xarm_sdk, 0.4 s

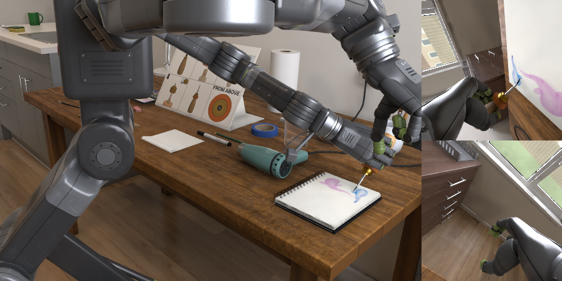R 421 -422 245, 0 0 -100, 57 -82 0, 59, tips 15 10 124, 24 84 125, 6 84 125, -10 40 66, -21 39 59. L 586 -121 86, 80 34 -50, -33 94 11, 23, tips 15 -25 124, 21 -62 125, 5 -65 125, -12 -65 121, -27 -60 109. Base. Camera 43 -890 476, 17 91 -37, 98 -18 0
right.set_servo_cartesian([421.0, -422.4, 244.6, -179.7, 0.0, 34.7])
right.set_gripper_position(525)
right.move_thumb(14.6, 9.6, 124.2)
right.move_index(23.7, 84.0, 125.4)
right.move_middle(6.2, 83.9, 125.1)
right.move_ring(-9.9, 40.0, 65.9)
right.move_little(-21.5, 39.2, 59.3)
left.set_servo_cartesian([586.3, -121.4, 85.6, 168.2, 59.2, -170.6])
left.set_gripper_position(204)
left.move_thumb(15.2, -25.5, 124.2)
left.move_index(21.0, -62.2, 125.3)
left.move_middle(4.6, -64.8, 124.7)
left.move_ring(-12.3, -65.2, 121.2)
left.move_little(-27.2, -59.7, 109.4)
base.move(0.0, 0.0, 0.0)

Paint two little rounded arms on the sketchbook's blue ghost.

right.set_servo_cartesian([420.9, -422.3, 244.6, -179.7, 0.0, 34.7])
right.set_gripper_position(529)
right.move_thumb(14.6, 9.4, 124.2)
right.move_index(23.6, 84.2, 125.4)
right.move_middle(6.1, 83.5, 125.2)
right.move_little(-21.5, 39.6, 59.0)
left.set_servo_cartesian([591.2, -128.0, 86.8, 168.2, 59.2, -170.6])
left.set_gripper_position(69)
left.move_thumb(15.5, -36.4, 121.9)
left.move_index(20.7, -56.9, 123.8)
left.move_middle(4.0, -61.0, 123.5)
left.move_ring(-12.0, -63.4, 120.4)
left.move_little(-27.2, -60.4, 109.3)
base.move(0.0, -0.1, 0.0)
